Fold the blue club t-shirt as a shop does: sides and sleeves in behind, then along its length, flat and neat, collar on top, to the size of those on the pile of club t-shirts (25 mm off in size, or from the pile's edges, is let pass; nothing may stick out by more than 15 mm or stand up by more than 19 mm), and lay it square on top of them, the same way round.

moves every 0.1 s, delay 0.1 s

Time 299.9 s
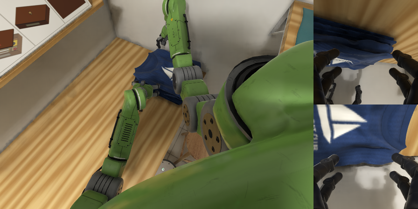C563 R522648417501598519412492547089t519447646i518553647m482553647r482447647e530609332 L490661361512570570402500517090t518553647i518447646m482447647r482553647e460636243

L502510478507499499500t500501500i500499500m500499500r500501500
L502511479507499499500t500507500i500493500m500493500r500507500
L501512482507499499500
L500507489
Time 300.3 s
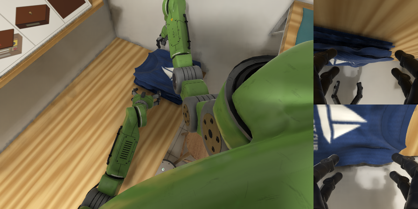C563 R522648417501598519412492547089t519447646i518553647m482553647r482447647e530609332 L491665351512562578401500515101t518559647i518442647m482442647r482558647e456639231

L500502495
hold
hold
R510499494t500503500i500498500m500498500r500502500
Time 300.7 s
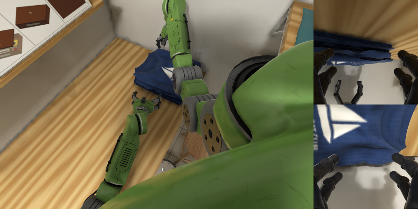C563 R522648418501598519412492547089t519447646i518553647m482553647r482447647e530609332 L491667348512559580401500515110t518563647i518438647m482438647r482562647e455640227

R520500490501500499500t500506500i500497500m500497500r500503500
R525501489t500512500i500488500m500488500r500512500
R525501489500500499500t500504500i500496500m500497500r500503500
R525502490500500499500i500495500m500496500r500504500
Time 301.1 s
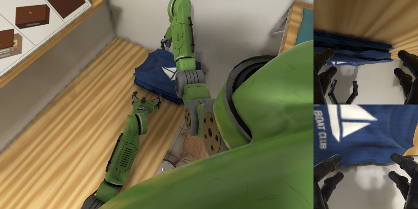C563 R529648415502598520412492547079t518454647i518549647m482549647r482451647e533612329 L491667348512559580401500515110t518563647i518438647m482438647r482562647e455640227

R525503491500500498500t500501500i500495500m500496500r500504500
R525505491501500498500t500507500i500495500
R526505491501501498500t500509500i500493500m500494500r500506500
R527507490501501498500t500506500m500490500r500510500
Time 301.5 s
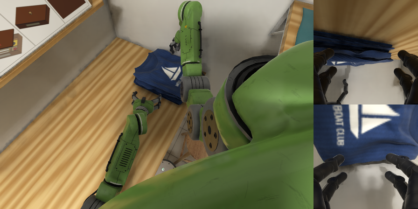C563 R538650411503598520412493547070t518456647i518543647m482544647r482456647e538616325 L491667348512559580401500515110t518563647i518438647m482438647r482562647e455640227

R527508491502500498500t500506500i500493500m500493500r500507500
R528509492502500498500t500505500i500490500m500490500r500510500
R526509493501500498500t500505500i500495500m500494500r500506500
R515505496t500505500i500495500m500494500r500506500
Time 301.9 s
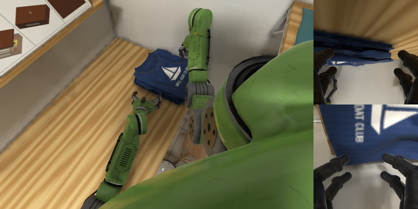C563 R552654407506597523412494547052t518466647i518534647m482534647r482466647e542620321 L491667348512559580401500515110t518563647i518438647m482438647r482562647e455640227

R504502498t500502500i500497499m500497499r500503499
Rt500507498i500488497m500489497r500511497
Rt500502499i500497499m500497499r500503499
R500498498501500500500t500507499i500492499m500491498r500509498
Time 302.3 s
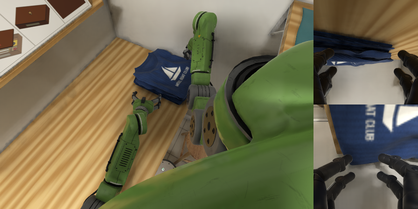C563 R556656407507597523412495547043t518470647i518529646m482528647r482472647e543621320 L490667348512559580401500515110t518563647i518438647m482438647r482562647e455640227

R500498498t500499501i500504501m500505501r500496501
R502502501500500499500t500495501i500507501m500507501r500493501
R506509505t500494501
R509514506499501499500
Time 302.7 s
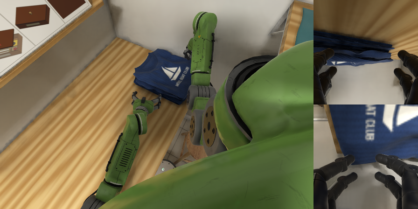C563 R556656407507597524412495547034t518474646i518524646m482524646r482476645e543621320 L491667348512559580401500515110t518563647i518438647m482438647r482562647e455640227

R509516505499501498500
R508516504
R506514502
R503513500
